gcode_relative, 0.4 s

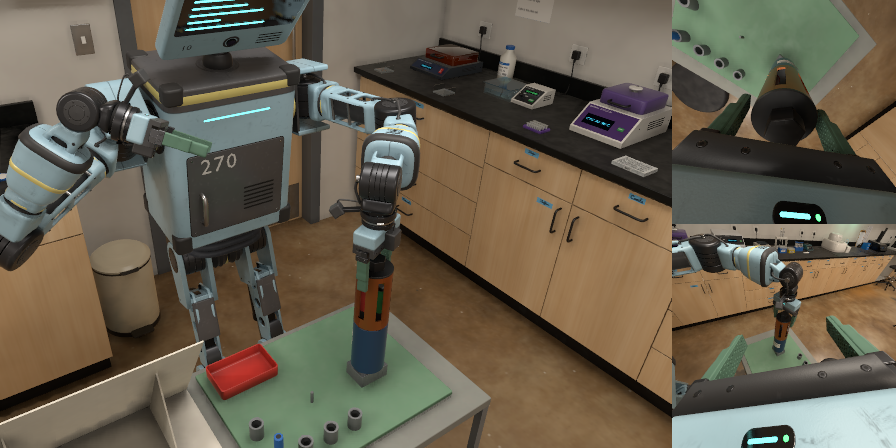R 355 -198 564, 52 79 -33, 84 -42 34, 110. L 550 64 300, 1 1 -100, -39 92 1, 87. Base. Camera 1243 -558 978, -68 51 -52, 58 81 3

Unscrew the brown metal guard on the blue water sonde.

T2 G91 G1 X-0.1 Y0.4 Z-0.6 A-0.2 B0.2 C-28.8 S87.5
